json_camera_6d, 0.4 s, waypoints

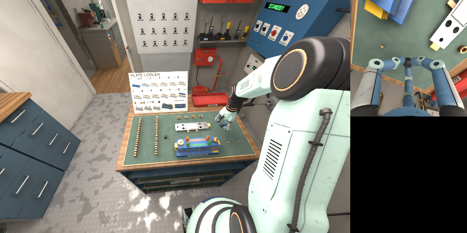R 298 56 730, 0 66 75, -9 -75 65, 11, tips 0 -17 144, 10 6 142, -10 6 142. Base. Head -5 49. Camera 680, 0 -66 -75
{"arm": {"position": [0.298, 0.056, 0.730], "rotation": [-0.996, 0.073, -0.059, -0.094, -0.750, 0.655], "gripper": 0.011, "thumb": [0.000, -0.017, 0.144], "index": [0.010, 0.006, 0.142], "middle": [-0.010, 0.006, 0.142]}, "base": [0.000, 0.000, 0.000], "head": [-0.080, 0.849]}

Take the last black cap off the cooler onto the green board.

{"arm": {"position": [0.278, 0.039, 0.677], "rotation": [-0.990, 0.109, -0.092, -0.143, -0.738, 0.659], "gripper": 0.000, "thumb": [0.000, -0.016, 0.143], "index": [0.011, 0.006, 0.143], "middle": [-0.010, 0.005, 0.142]}, "base": [0.000, 0.000, 0.000], "head": [-0.080, 0.849]}
